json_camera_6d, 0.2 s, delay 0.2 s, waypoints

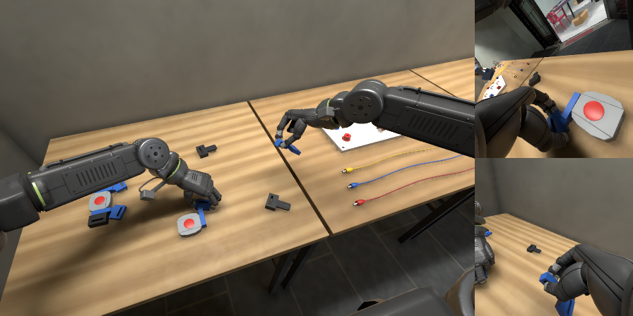R 109 -40 567, -44 75 50, -45 -66 59, 2, tips 12 30 104, 19 44 105, 6 46 105, -9 36 47, -18 35 43. L -91 123 607, 1 68 73, -100 -4 5, 33, tips 13 -16 104, 20 -62 105, 5 -63 105, -9 -36 47, -18 -35 43. Base. Camera 1345, 0 -67 -74
{"right": {"position": [0.109, -0.040, 0.567], "rotation": [-0.774, -0.037, -0.632, -0.454, -0.664, 0.594], "gripper": 0.002, "thumb": [0.012, 0.030, 0.104], "index": [0.019, 0.044, 0.105], "middle": [0.006, 0.046, 0.105], "ring": [-0.009, 0.036, 0.047], "little": [-0.018, 0.035, 0.043]}, "left": {"position": [-0.091, 0.123, 0.607], "rotation": [-0.064, 0.733, -0.678, -0.998, -0.042, 0.049], "gripper": 0.033, "thumb": [0.013, -0.016, 0.104], "index": [0.020, -0.062, 0.105], "middle": [0.005, -0.063, 0.105], "ring": [-0.009, -0.036, 0.047], "little": [-0.018, -0.035, 0.043]}, "base": [0.000, 0.000, 0.000]}

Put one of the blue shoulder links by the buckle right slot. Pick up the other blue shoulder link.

{"right": {"position": [0.109, -0.040, 0.567], "rotation": [-0.774, -0.037, -0.632, -0.454, -0.664, 0.594], "gripper": 0.000, "thumb": [0.015, 0.049, 0.096], "index": [0.017, 0.033, 0.100], "middle": [0.005, 0.036, 0.099], "ring": [-0.008, 0.035, 0.047], "little": [-0.018, 0.035, 0.043]}, "left": {"position": [-0.091, 0.123, 0.607], "rotation": [-0.064, 0.733, -0.677, -0.998, -0.042, 0.049], "gripper": 0.040, "thumb": [0.013, -0.013, 0.104], "index": [0.020, -0.065, 0.105], "middle": [0.005, -0.065, 0.105], "ring": [-0.009, -0.036, 0.047], "little": [-0.018, -0.035, 0.043]}, "base": [0.000, 0.000, 0.000]}
